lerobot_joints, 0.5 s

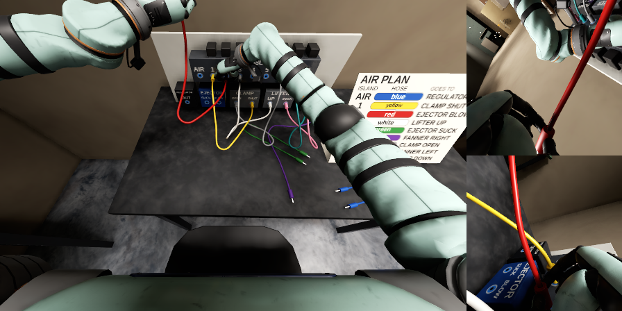R joints 78 17 -34 52 92 -73 -42, 665 31 173, 44 7 -89, 2 100 9, 3, tips 15 27 90, 15 48 92, 6 38 53. L joints 96 76 -78 115 -12 -25 40, 595 119 416, 99 -7 8, 8 99 -10, 3, tips 15 -27 90, 15 -48 92, 6 -38 53. Torso joints 260. Base. Head 0 52. Camera 123 2 522, 52 0 -85, 0 -100 0
{"right_j1.pos": 78.2, "right_j2.pos": 16.9, "right_j3.pos": -33.6, "right_j4.pos": 52.5, "right_j5.pos": 91.7, "right_j6.pos": -73.1, "right_j7.pos": -41.7, "right_grip.pos": 4, "right_thumb_x.pos": 14.8, "right_thumb_y.pos": 26.9, "right_thumb_z.pos": 90.3, "right_index_x.pos": 15.3, "right_index_y.pos": 48.0, "right_index_z.pos": 92.0, "right_middle_x.pos": 5.6, "right_middle_y.pos": 37.6, "right_middle_z.pos": 52.9, "left_j1.pos": 95.9, "left_j2.pos": 75.9, "left_j3.pos": -78.2, "left_j4.pos": 115.2, "left_j5.pos": -12.3, "left_j6.pos": -24.8, "left_j7.pos": 40.0, "left_grip.pos": 4, "left_thumb_x.pos": 14.6, "left_thumb_y.pos": -27.2, "left_thumb_z.pos": 89.7, "left_index_x.pos": 15.3, "left_index_y.pos": -48.3, "left_index_z.pos": 91.7, "left_middle_x.pos": 5.5, "left_middle_y.pos": -37.8, "left_middle_z.pos": 52.9, "t1.pos": 259.7, "forward.pos": 0.0, "left.pos": 0.0, "turn_left.pos": 0.0, "pan.pos": 0.1, "tilt.pos": 52.0}

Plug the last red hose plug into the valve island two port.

{"right_j1.pos": 79.1, "right_j2.pos": 16.2, "right_j3.pos": -33.2, "right_j4.pos": 49.7, "right_j5.pos": 92.1, "right_j6.pos": -72.8, "right_j7.pos": -43.7, "right_grip.pos": 0, "right_thumb_x.pos": 16.9, "right_thumb_y.pos": 41.0, "right_thumb_z.pos": 83.1, "right_index_x.pos": 18.3, "right_index_y.pos": 35.0, "right_index_z.pos": 83.9, "right_middle_x.pos": 5.6, "right_middle_y.pos": 37.6, "right_middle_z.pos": 52.8, "left_j1.pos": 95.9, "left_j2.pos": 75.7, "left_j3.pos": -78.2, "left_j4.pos": 114.9, "left_j5.pos": -12.4, "left_j6.pos": -24.7, "left_j7.pos": 40.0, "left_grip.pos": 0, "left_thumb_x.pos": 15.6, "left_thumb_y.pos": -34.8, "left_thumb_z.pos": 86.1, "left_index_x.pos": 16.3, "left_index_y.pos": -41.3, "left_index_z.pos": 87.7, "left_middle_x.pos": 5.5, "left_middle_y.pos": -37.8, "left_middle_z.pos": 53.0, "t1.pos": 259.7, "forward.pos": -0.1, "left.pos": 0.0, "turn_left.pos": 0.0, "pan.pos": 0.1, "tilt.pos": 52.0}
